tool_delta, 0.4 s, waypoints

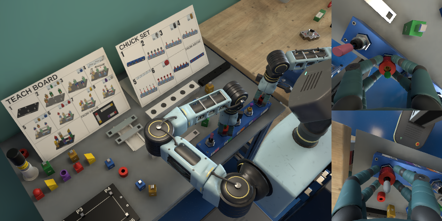R 412 1032 786, 0 100 0, -53 0 -85, 27, tips 19 -21 131, 19 22 131, -19 22 131, -19 -22 132. L 236 1032 638, 0 100 -1, 19 0 98, 15, tips 20 16 129, 19 -15 129, -19 -18 129, -19 18 130. Base. Camera 1119, 0 82 57, 100 0 0

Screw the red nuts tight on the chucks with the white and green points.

R500500501501500386499t500501501i500499500m500500501r500500500 L500499500500500386498t500498500i500501500m500500500r500500500 B500500500
